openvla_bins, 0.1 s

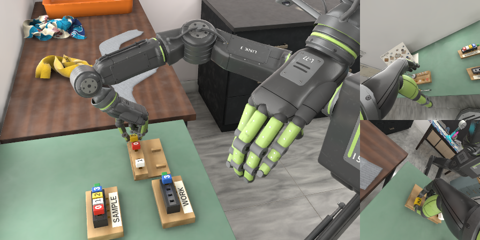R -127 46 968, -2 81 58, 97 -13 21, 8, tips 15 30 124, 16 61 126, 6 44 69, -10 40 61, -21 39 55. L 120 36 475, -1 81 58, 83 -32 46, 96, tips 15 12 123, 21 -106 124, 4 -106 125, -13 -107 122, -28 -104 102. Base. Camera 649, 1 -81 -59

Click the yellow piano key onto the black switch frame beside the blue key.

128 128 128 128 128 128 0 128 128 128 128 128 128 128 128 128 128 128 128 128 128 127 128 128 128 128 128 128 255 128 128 128 128 128 128 128 128 128 128 128 128 128 128 128 128 128 128
